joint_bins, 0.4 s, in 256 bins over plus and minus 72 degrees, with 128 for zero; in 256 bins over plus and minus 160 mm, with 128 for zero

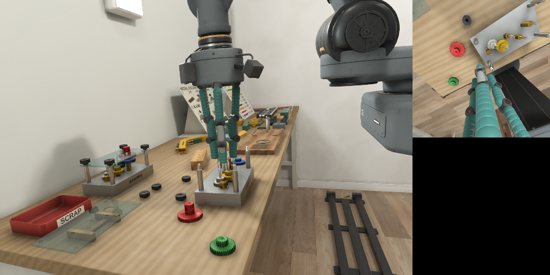R joints -32 21 10 137 -10 38 -12, 430 126 923, 0 -1 -100, 24 -97 1, 29. Torso joints 742. Base. Camera 268 638 1062, 35 -92 -19, -94 -34 -8

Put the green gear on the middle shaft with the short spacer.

107 124 144 124 132 114 156 57 128 128 128 128
